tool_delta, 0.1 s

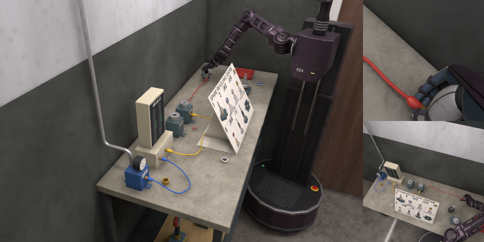R 171 854 1838, 4 100 -2, -91 4 40, 9, tips 13 29 105, 20 51 105, 5 50 106, -9 36 47, -18 35 43. Base. Camera 878, 0 54 84, 100 -1 0

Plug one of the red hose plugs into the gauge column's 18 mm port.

R478495507501500508491t502517493i498492497m499490496r500500500l501499501 B500500500
